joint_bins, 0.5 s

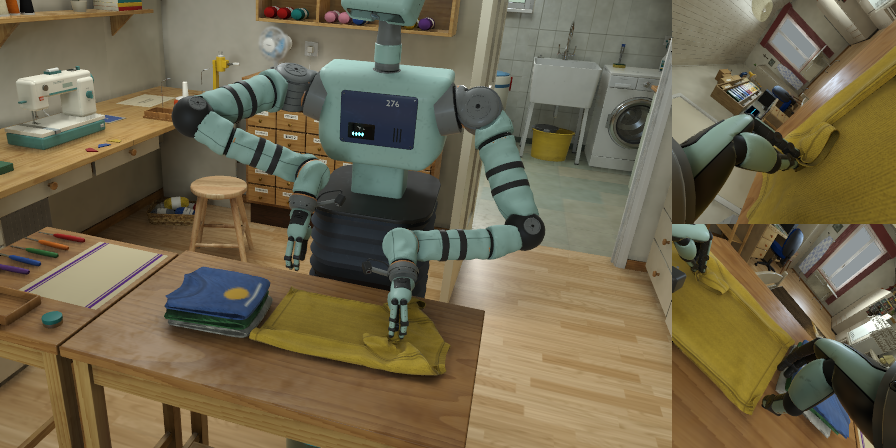R joints 80 47 -103 135 59 -103 152, 358 -105 92, 0 0 -100, 100 -3 0, 36, tips 12 15 105, 18 64 106, 4 63 105. L joints 30 35 -60 109 6 -98 117, 472 143 30, 41 10 -90, -88 -20 -43, 0, tips 13 -34 106, 22 -40 105, 2 -39 106. Torso joints 289. Base. Camera 1459 247 689, -89 -22 -40, -26 96 5

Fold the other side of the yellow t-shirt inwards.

128 128 128 128 128 128 128 115 128 128 128 128 128 128 128 128 128 128 129 131 132 134 126 125 91 127 158 133 129 102 132 127 106 130 128 128 128 128
